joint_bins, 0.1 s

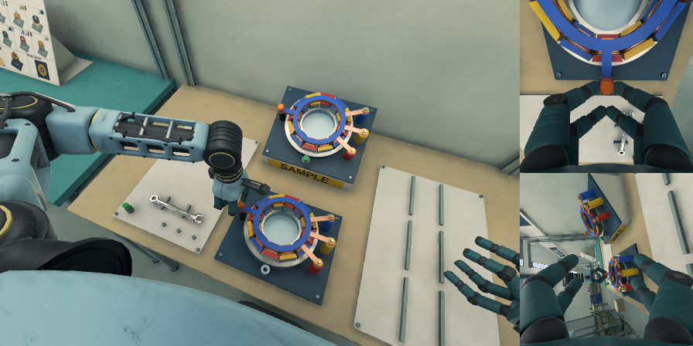R joints 12 104 -66 116 -150 -46 27, 365 -287 1065, 53 80 -26, -14 -22 -97, 69, tips 19 -43 131, 19 43 131, -19 42 131, -19 -42 131. L joints 65 60 -91 126 67 -80 68, 354 193 974, 0 0 -100, -100 1 0, 13, tips 18 15 131, 19 -14 131, -19 -6 128, -19 7 128. Torso joints 841. Base. Camera 118 26 1529, 51 21 -83, 38 -93 0

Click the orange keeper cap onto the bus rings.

128 128 128 128 128 128 128 159 128 128 128 128 128 128 128 128 128 128 128 128 128 128 128 128 128 128 128 1 128 128 128 128 127 128 128 128 128 128 129 128 128 128 128 128
